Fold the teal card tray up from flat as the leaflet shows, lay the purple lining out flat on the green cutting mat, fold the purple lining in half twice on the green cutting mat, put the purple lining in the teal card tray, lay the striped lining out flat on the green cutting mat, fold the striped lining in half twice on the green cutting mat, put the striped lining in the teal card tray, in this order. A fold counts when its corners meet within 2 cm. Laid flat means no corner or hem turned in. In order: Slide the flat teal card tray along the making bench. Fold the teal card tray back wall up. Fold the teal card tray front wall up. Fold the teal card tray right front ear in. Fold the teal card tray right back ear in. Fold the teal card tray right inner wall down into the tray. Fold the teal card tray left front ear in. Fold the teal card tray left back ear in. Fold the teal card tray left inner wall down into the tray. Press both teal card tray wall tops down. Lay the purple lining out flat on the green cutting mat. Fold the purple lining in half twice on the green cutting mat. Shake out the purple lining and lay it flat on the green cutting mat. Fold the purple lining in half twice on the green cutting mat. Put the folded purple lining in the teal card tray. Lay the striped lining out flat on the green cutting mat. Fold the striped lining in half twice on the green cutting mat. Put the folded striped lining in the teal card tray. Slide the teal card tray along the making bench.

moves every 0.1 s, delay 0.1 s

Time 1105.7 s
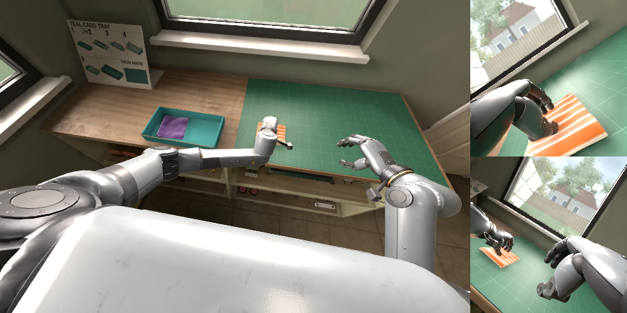C560 R592615316483585550500450586041t517518623i526576625m506576625r485576621e576612192 L545650370516591539485541410024t517472623i525432625m506432624r485431621e449602301 E510560

L499503494t500505501
L498504492t500506501
L498504492t500507501
L498504492t499509501
L499505491t499510501
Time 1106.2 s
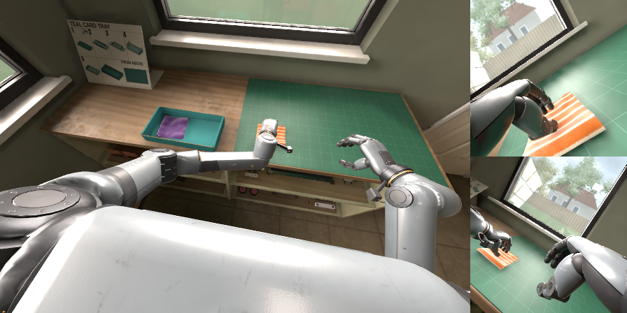C560 R592615316483585550500450586041t517518623i526576625m506576625r485576621e576612192 L544650367516591539485541410021t517470623i525432625m506432624r485431621e447603299 E510560

L498506491t499511501
L498506490t499512501
L498505490t498514502
L498506490t498515502
L498507490t498515502
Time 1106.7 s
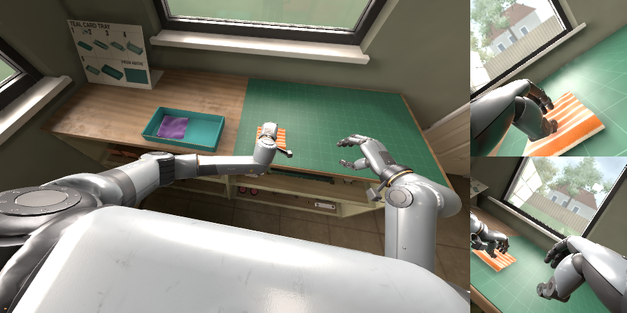C560 R592615316483585550500450586041t517518623i526576625m506576625r485576621e576612192 L543651362517591539485542410021t518470622i525432625m506432624r485431621e445605298 E510560

L498507490t498516502
L498507490t498517503
L498507490t498518503
L498508490t498519503
L497508491t498520502
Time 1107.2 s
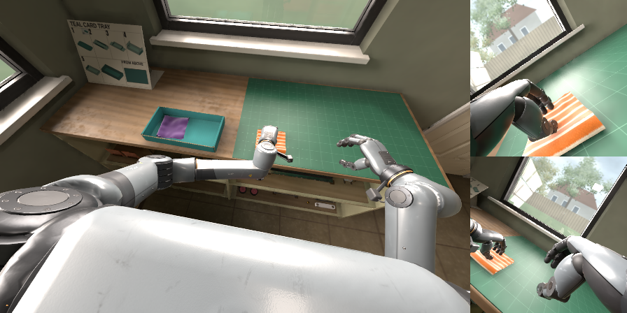C560 R592615316483585550500449586041t517518623i526576625m506576625r485576621e576612192 L543651357517590539485542410022t517470623i525432625m506432624r485431621e444606296 E510560

L497508491t498521502
L497508491t498522502
L498509492
L498509492t497522502
L498508492t497523502
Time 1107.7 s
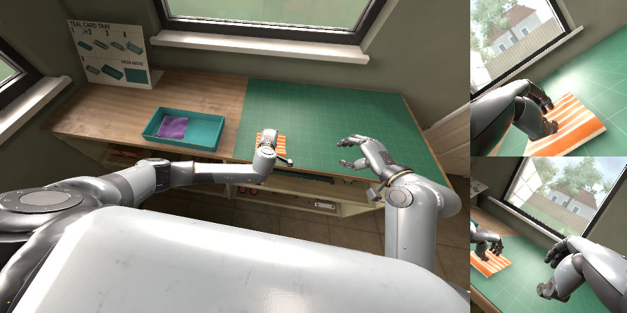C560 R592615316483585550500449586041t517518623i526576625m506576625r485576621e576612192 L542650353517590539485542410023t518471623i525432625m506432624r485431621e442608294 E510560

L498508494t497523501
L498509497t497523501
hold
Lt497522501
hold
L498509498
L498507495t497523501
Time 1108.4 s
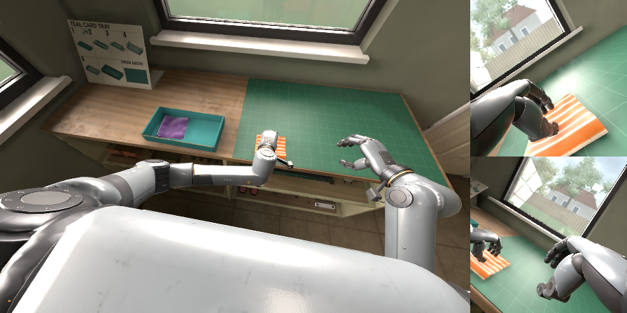C560 R592615316483585550500449586041t517518623i526576625m506576625r485576621e576612192 L542650351517590539485542410025t517474623i525432625m506432624r485431621e442608293 E510560

L497507493
L497508493
L497508492t498519500
L498508492t498518500
L498508492t498517500
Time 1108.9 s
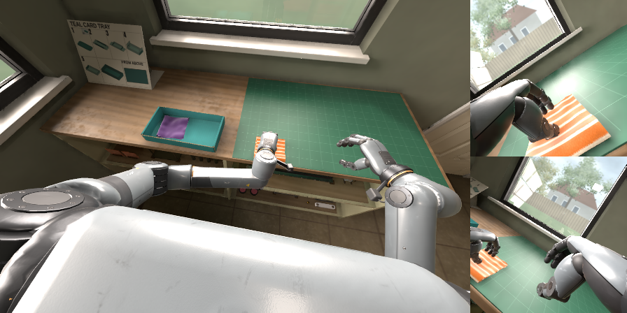C560 R592615316483585550500449586041t517518623i526576625m506576625r485576621e576612192 L541649348517591539485542410030t516478624i525432625m506432624r485431621e440609292 E510560

L497508491t498516500
L497508491t498515500
L497507491t498514500
L498507491t499513501
L498507492t499512501
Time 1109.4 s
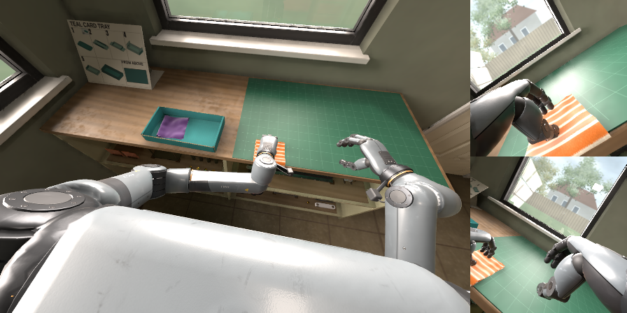C560 R592615316483585550500450586041t517518623i526576625m506576625r485576621e576612192 L540649344517591539485541410030t516478623i525432625m506432624r485431621e439610290 E510560

L498507492t499511501
L498507492t499511501
L498507493t499510501
L498506494
L498506495t499510501
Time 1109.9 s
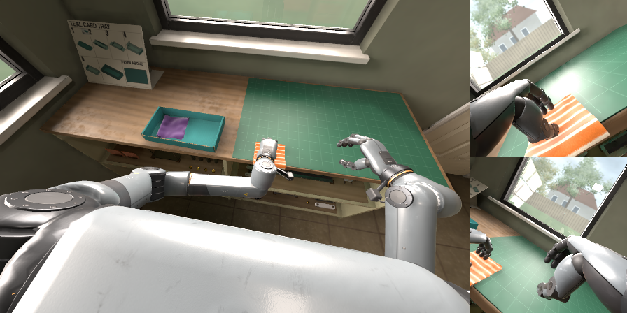C560 R592615316483585550500450586041t517518623i526576625m506576625r485576621e576612192 L540650340517591539485541410028t516476623i525432625m506432624r485431621e438611289 E510560

hold
Lt500509501
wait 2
L499504501t500509502
L499501501t499508502
L500498501
L500496501
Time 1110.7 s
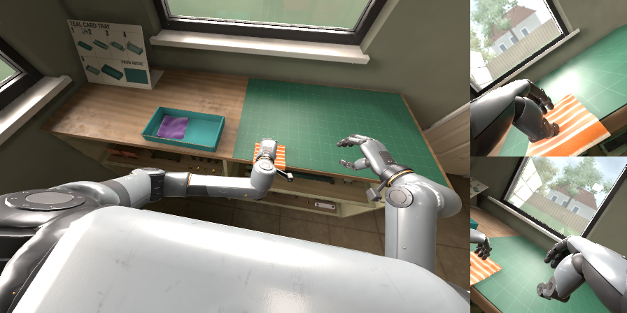C560 R592615316483585550500450586041t517518623i526576625m506576625r485576621e576612192 L539649339516591539485541410028t517477624i525432625m506432624r485431621e438611288 E510560

L500492501t499504500
L500489501t500500499
L500488500t501494499
L500490499t501493499
hold
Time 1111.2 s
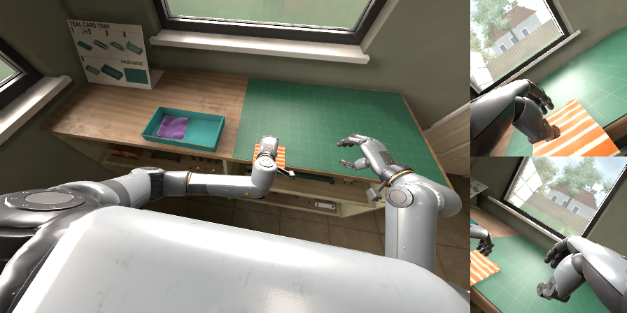C560 R592615316483585550500450586041t517518623i526576625m506576625r485576621e576612192 L539644339516591539485541410031t517479624i525432625m506432624r485431621e438611289 E510560

L500499500t500497499
hold
Lt500499500
L499500499t500502500i500497500m500497500r500497500
L499499496501500500500t500508500i501492499m500491500r499492500
L499499492503500499500t500510500i501490500m500490500r499490500
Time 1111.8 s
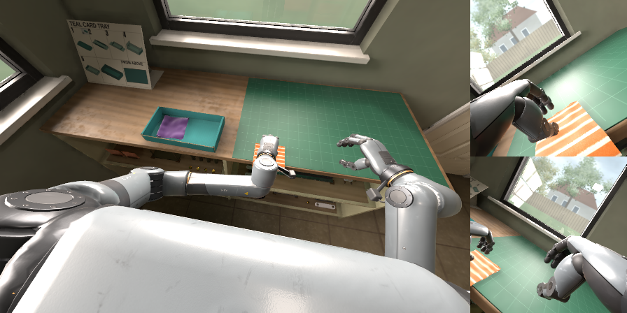C560 R592615316483585550500450586041t517518623i526576625m506576625r485576621e576612191 L539644339516591539485541410029t517476624i526431625m506430625r485430621e438611289 E510560

L498499488505500498500e495500498
L497499486506501498500r500497500
L497498483508501498500
L496499481509501497500
L496500481509500497500
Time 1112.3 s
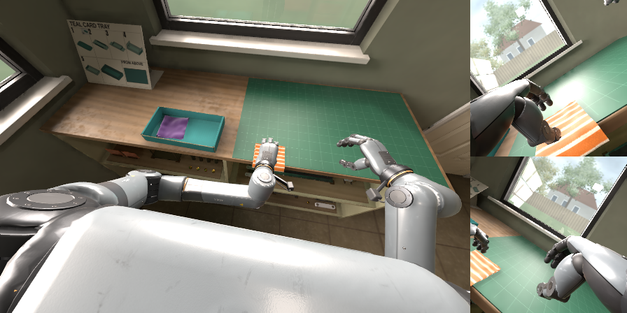C560 R592615316483585550500450586041t517518623i526576625m506576625r485576621e576612191 L538643332520585549486552416047t517485623i526422625m506422625r485421621e435612286 E510560

L496500482509500497500
L497501483510501497500
L497503485510501498500
L497503486509501498500
L497504486509501498500e499500500
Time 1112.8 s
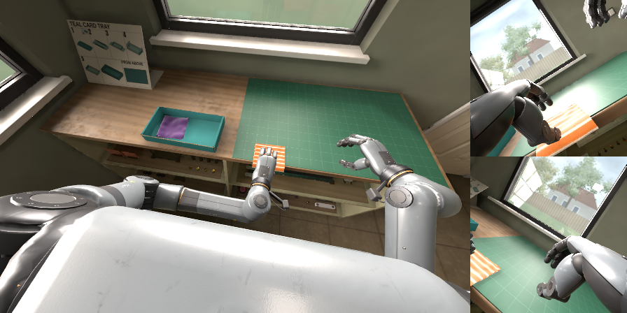C560 R592615316483585550500450586041t517518623i526576625m506576625r485576621e576612191 L536643323524574563488567427047t517485624i526422625m506422625r485422621e432613282 E510560

L497505487510501497500
L498506488510501497500
L498507489509501498500
L498509491509501498500
L499512493509501497500
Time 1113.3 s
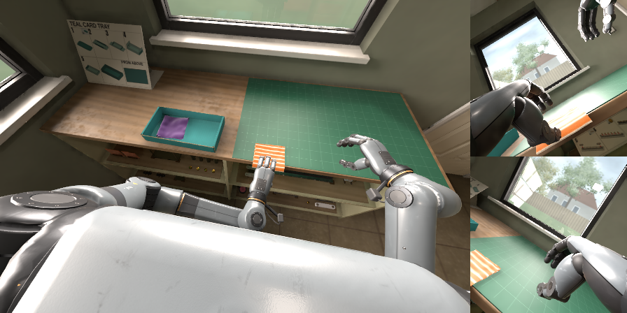C560 R592615316483585550500450586041t517518623i526576625m506576625r485576621e576612192 L535645317529560575490580440047t517485624i526422625m506422625r485422621e433614281 E510560

L500514495509501498500
L499515497509501498500
L499515498509502498500
L499515500508501498500
L500513503507501498500
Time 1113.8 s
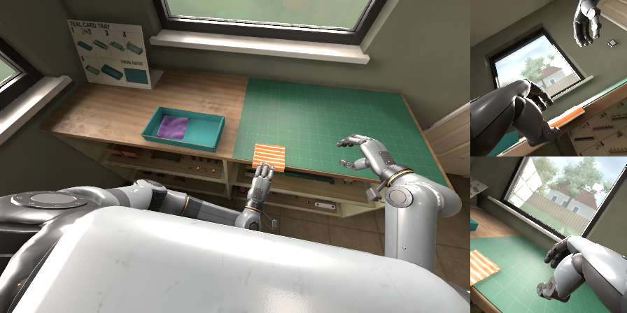C560 R592615316483585550500450586041t517518623i526576625m506576625r485576621e576612192 L535653315533543584493590457047t517485624i526422625m506422625r485422621e438616279 E510560

L500511504505501499500
L500508505504500499500
L500505503
hold
hold
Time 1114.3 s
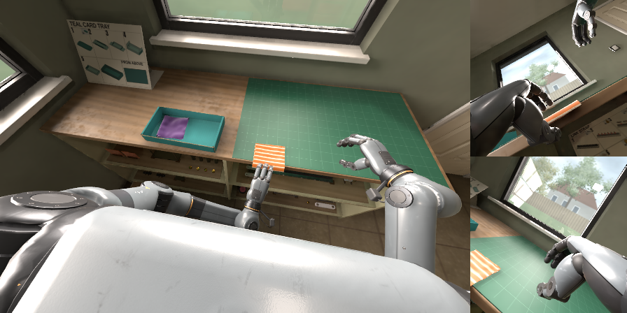C560 R592615316483585550500450586041t517518623i526576625m506576625r485576621e576612192 L535657317534537586494592462047t517485624i526422625m506422625r485422621e442617279 E510560

hold
L500500501
L501501502
L501501504
L501500505
L501500505
L501501505
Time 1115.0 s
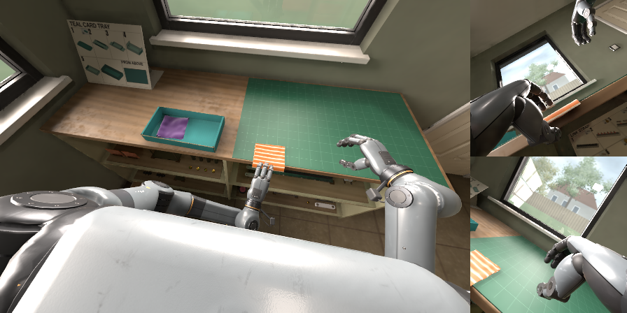C560 R592615316483585550500450586041t517518623i526576625m506576625r485576621e576612192 L535657318534537586494592462047t517485624i526422625m506422625r485422621e442617279 E510560

L501501506
L501500506
L501500506
L501501506
L501501505
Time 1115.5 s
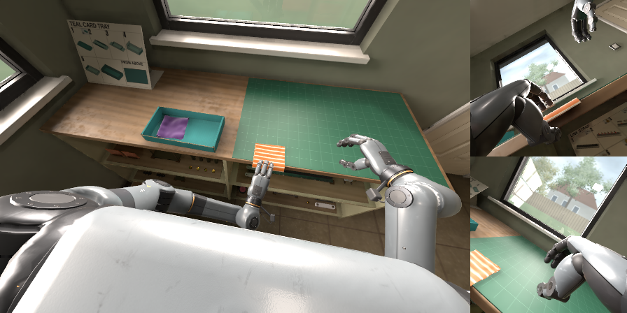C560 R592615316483585550500450586041t517518623i526576625m506576625r485576621e576612191 L536658321534537586494592462047t517485624i526422625m506422625r485422621e443616280 E510560

L501501505
L501501506
L501500506
L501499505
L501499505
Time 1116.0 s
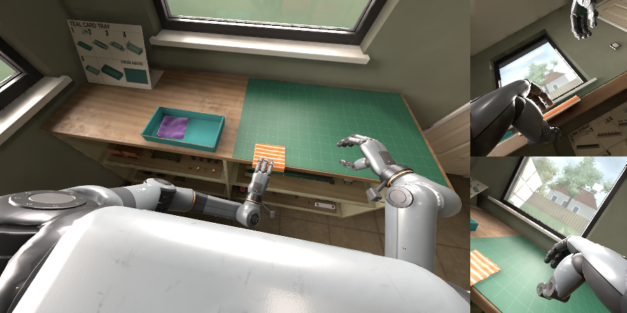C560 R592615316483585550500450586041t517518623i526576625m506576625r485576621e576612191 L536658325534537586494592462047t517485624i526422625m506422625r485422621e444616281 E510560

L501499505
L501499504
L501499503
L501498502
L500497501
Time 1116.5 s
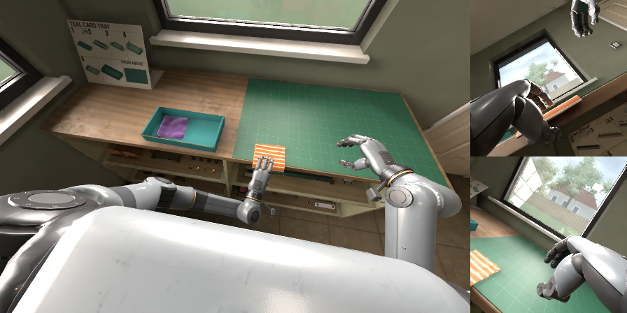C560 R592615316483585550500450586041t517518623i526576625m506576625r485576621e576612191 L537658327534537586494592462047t517485624i526422625m506422625r485422621e444615282 E510560

L499496500
L500495500
L500494500
L500494499
L500494498
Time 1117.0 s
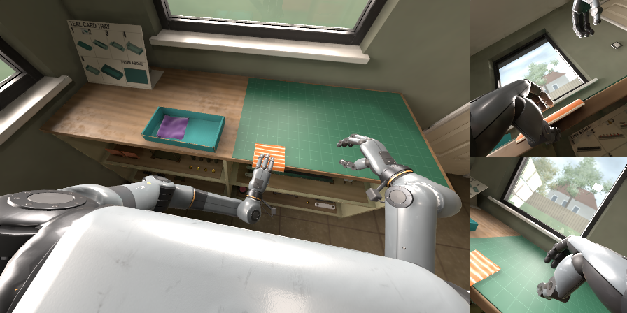C560 R592615316483585550500450586041t517518623i526576625m506576625r485576621e576612191 L537655327534538586494592462047t517485624i526422625m506422625r485422621e443615283 E510560

L499494498
L500494499e498497505
L500495499
L500495500
L500496500
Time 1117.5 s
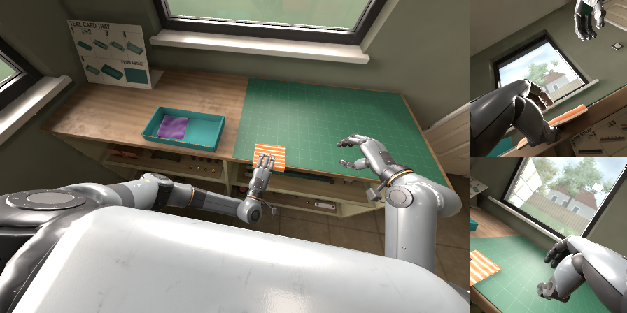C560 R592615316483585550500450586041t517518623i526576625m506576625r485576621e576612191 L537652326534537586494592462047t517485624i526422625m506422625r485422621e442614284 E510560

L500497501
L500498502
hold
L500499501
hold
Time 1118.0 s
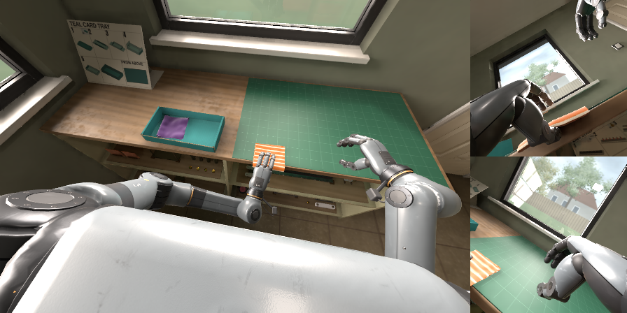C560 R592615316483585550500450586041t517518623i526576625m506576625r485576621e576612191 L537651327534538586494592462047t517485624i526422625m506422625r485422621e441614285 E510560

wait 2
Lt500494500i499506500m500505500r500505500
hold
Li499506500m500505500r500505500
Lt500496500i499507500m500505500r500505500
Lt500496500i499506500m500505500r500504500
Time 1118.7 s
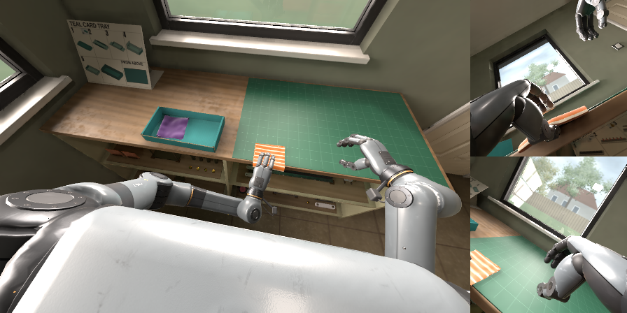C560 R592615316483585550500450586041t517518623i526576625m506576625r485576621e576612192 L537651327534537586494592462036t517479624i526428625m506427625r485427621e441614285 E510560

Li499507499m500505500r500504500
Lt500496500i499507499m500505500r500504500
L500500500t500495500i499506500m500505500r500504500
Lt500495500m500505500r500504500
Lt500494500i500504500m500505500r500504500
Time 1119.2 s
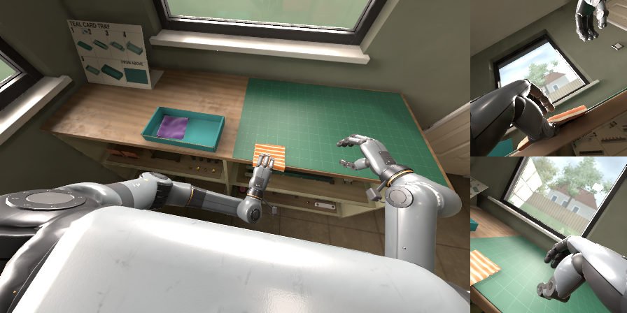C560 R592615316483585550500450586041t517518623i526576625m506576625r485576621e576612192 L537651327534538586494592462024t517476624i525438625m506434625r486433621e441614285 E510560

Lt500494500i499506500m500505500r500504500
Lt500493500m500505500r500504500
L500500501t500491499i499506500m500505500r500504500
Lt500490499i499506500m500505500r500504500
Lt500490499i499506500m500505500r500504500
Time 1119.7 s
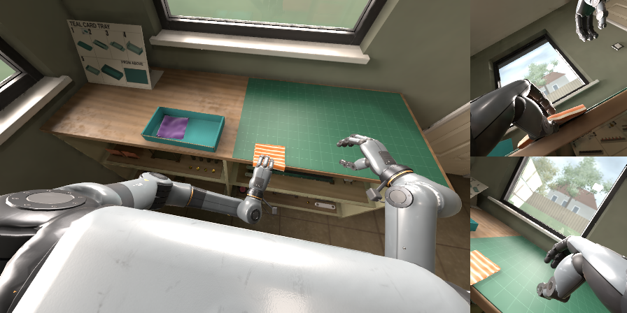C560 R592615316483585550500450586041t517518623i526576625m506576625r485576621e576612192 L537651326534538586494592462013t517473625i524445625m506442625r486439621e441614285 E510560

Lt500490499i499506499m500505500r500504500
Lt500493500m500505500r500505500
L500500499t500493500m500506500r500505500
Lt501496499m500501500r500505500
L500501499t501490497i499506498m500503499r501507500
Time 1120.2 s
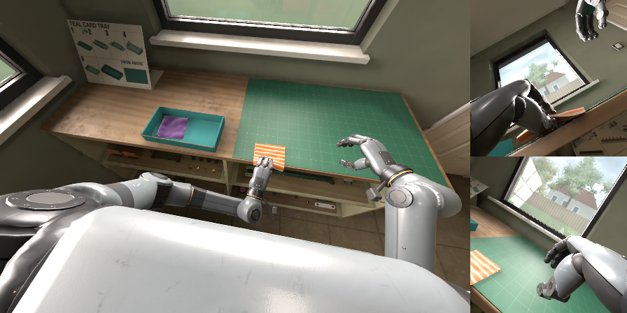C560 R592615316483585550500450586041t517518623i526576625m506576625r485576621e576612191 L537651327534537586494592462000t516465625i524449625m506449625r487445621e441614284 E510560

L500501499t502485495i499509497m500505498
Lt502482494i499510496m500506497
L499500499
hold
L500500499
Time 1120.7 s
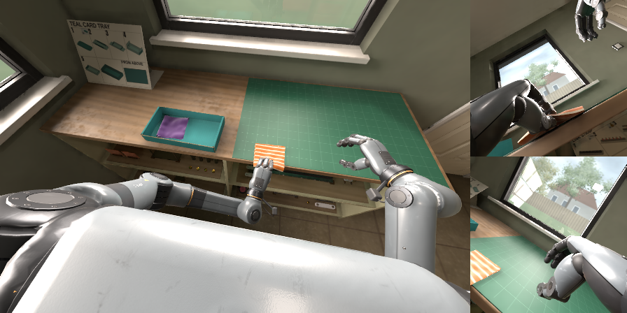C560 R592615316483585550500450586041t517518623i526576625m506576625r485576621e576612191 L537651326534537586494592462000t516464624i524449625m506450625r487452621e441614284 E510560

L500500499
hold
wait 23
Le506492515
Le513484527
Le517481529
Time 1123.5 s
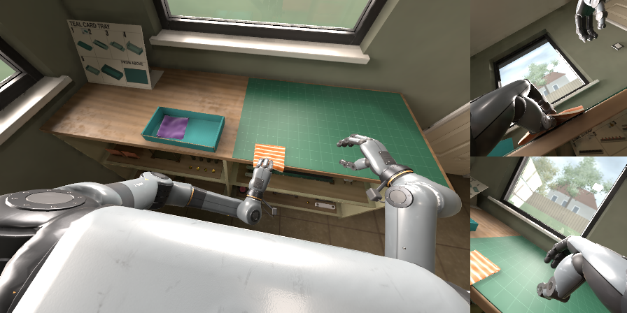C560 R592615316483585550500450586041t517518623i526576625m506576625r485576621e576612192 L537651326534537586494592462000t516463624i524449625m506450625r487452621e444611290 E510560

Le520481526
Le522480524
Le524480521
Le525480518
Le526479516
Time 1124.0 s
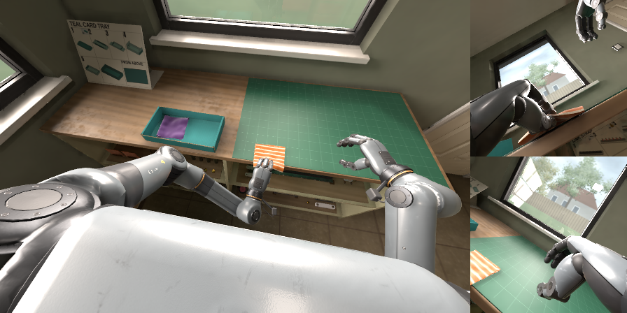C560 R592615316483585550500450586041t517518623i526576625m506576625r485576621e576612192 L537651326535537586494593463000t516463624i524449625m506450625r487452621e453602300 E510560

Le528479513
Le529479510
L501497501499500501500
L501493502497500501500
L500489504495499501500
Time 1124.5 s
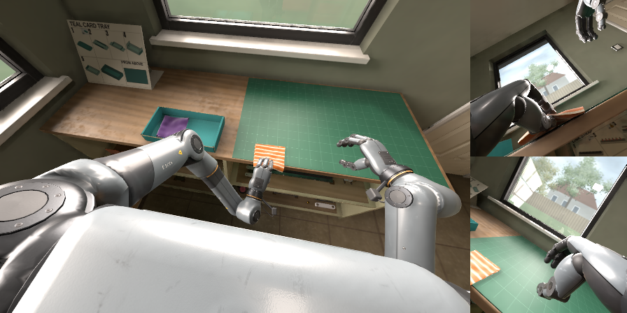C560 R592615316483585550500450586041t517518623i526576625m506576625r485576621e576612192 L537651326535537586493592462000t516463624i524449625m506450625r487452621e466592307 E510560

L500486505493500501500
L501485505491500501500
L502483506490500502500
L501482507490499502500e491478514
L501482508490499501500
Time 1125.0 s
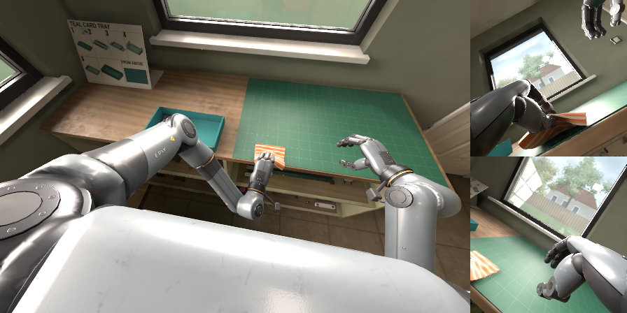C560 R592615316483585550500450586041t517518623i526576625m506576625r485576621e576612191 L537644328533550580491586449000t516463624i524449625m506450625r487452621e461584313 E510560

L501482509490499501500
L502483510490499502500
L502483510490498502500
L501484509490498501500e489481508
L500485509490498501500
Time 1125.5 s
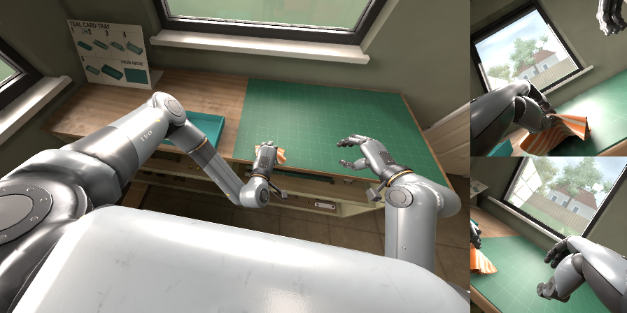C560 R592615316483585550500450586041t517518623i526576625m506576625r485576621e576612191 L538634334529567568491573432000t516463624i524449625m506450625r487452621e454571320 E510560

L500486510490498501500
L499488510491496501500
L498488510491495500500
L497489509491495500500
L497490510491495501500e492490503
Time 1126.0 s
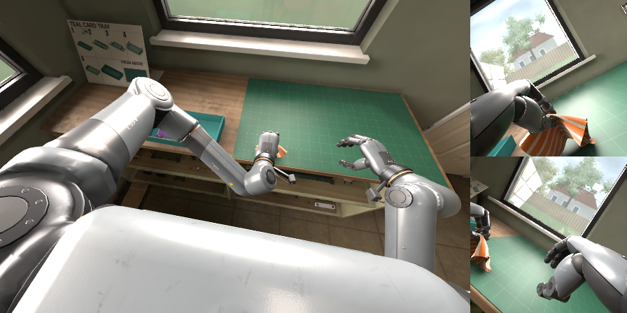C560 R592615316483585550500450586041t517518623i526576625m506576625r485576621e576612191 L538628338525578557494560421000t516463624i524449625m506450625r487452621e450566322 E510560

L497490510491495501500
L497490509491495500500
L496490510491495500500
L496491509491495500500
L495492509491494500500
